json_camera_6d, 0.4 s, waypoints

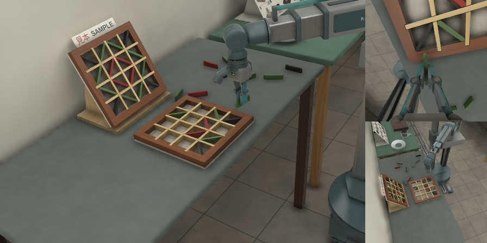R 202 -76 1573, 16 83 54, -64 -32 69, 7. Camera 910, -9 -83 -56
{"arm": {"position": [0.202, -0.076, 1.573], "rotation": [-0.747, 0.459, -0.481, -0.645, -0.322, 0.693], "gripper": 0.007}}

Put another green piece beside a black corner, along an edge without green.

{"arm": {"position": [0.068, -0.009, 1.493], "rotation": [-0.944, 0.296, -0.147, -0.284, -0.501, 0.818], "gripper": 0.000}}
